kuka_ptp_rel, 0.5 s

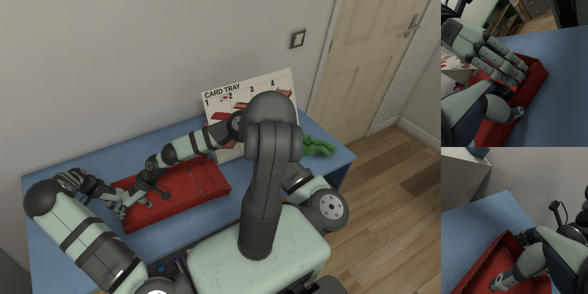R joints 111 -7 56 81 15 -19 -71, 453 180 65, 0 3 -100, 6 100 3, 81, tips 12 -11 103, 18 89 104, 3 89 105, -10 90 102. L joints 121 25 11 81 -10 -52 -108, 516 232 30, 2 10 -99, 20 97 10, 5, tips 14 -33 103, 18 -52 105, 4 -50 103, -11 -47 102. Torso joints 741. Base. Camera -152 192 911, 62 -34 -71, -48 -88 0

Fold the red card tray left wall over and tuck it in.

R: SET_middle({middle_x 0.0, middle_y 0.9, middle_z 0.6})
L: PTP_REL {A1 0.06, A2 -0.02, A3 0.02, A4 0.00, A5 0.01, A6 -0.04, A7 0.05}
L: GRIP(4.3)
L: SET_thumb({thumb_x -0.9, thumb_y 0.2, thumb_z 0.1})
